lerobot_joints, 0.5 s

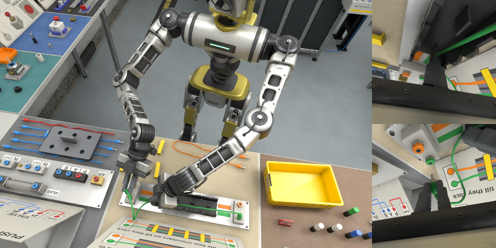R joints 57 22 -60 80 22 -69 53, 644 -122 101, 71 -2 -71, 2 100 0, 12. L joints 75 2 -96 38 106 -44 -36, 625 -42 32, 27 -50 -82, 89 46 1, 0. Torso joints 470. Base. Camera 826 156 877, -54 -21 -81, -39 92 2
{"right_j1.pos": 56.6, "right_j2.pos": 22.1, "right_j3.pos": -60.1, "right_j4.pos": 80.3, "right_j5.pos": 22.0, "right_j6.pos": -69.1, "right_j7.pos": 52.7, "right_grip.pos": 11, "left_j1.pos": 74.8, "left_j2.pos": 2.3, "left_j3.pos": -96.2, "left_j4.pos": 38.0, "left_j5.pos": 106.1, "left_j6.pos": -43.6, "left_j7.pos": -36.3, "left_grip.pos": 0, "t1.pos": 469.9, "forward.pos": 0.0, "left.pos": 0.0, "turn_left.pos": 0.0}

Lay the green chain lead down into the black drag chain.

{"right_j1.pos": 55.1, "right_j2.pos": 21.7, "right_j3.pos": -61.9, "right_j4.pos": 77.6, "right_j5.pos": 20.8, "right_j6.pos": -65.5, "right_j7.pos": 54.0, "right_grip.pos": 0, "left_j1.pos": 74.3, "left_j2.pos": 1.5, "left_j3.pos": -95.9, "left_j4.pos": 36.5, "left_j5.pos": 106.4, "left_j6.pos": -43.7, "left_j7.pos": -37.2, "left_grip.pos": 0, "t1.pos": 470.0, "forward.pos": -0.2, "left.pos": 0.0, "turn_left.pos": 0.0}
